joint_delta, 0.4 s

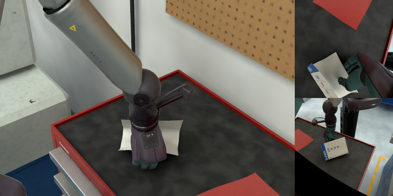R joints 25 40 -27 112 42 30 71, 388 -299 30, 64 22 -74, -64 -39 -67, 12, tips 15 34 124, 21 60 125, 4 61 125, -13 60 122, -28 60 109. Torso joints 820. Camera -317 -375 720, 79 9 -60, 13 -99 1

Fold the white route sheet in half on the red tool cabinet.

R543473498535497493447514t500492500i500508500m500507500r500508500l500511500
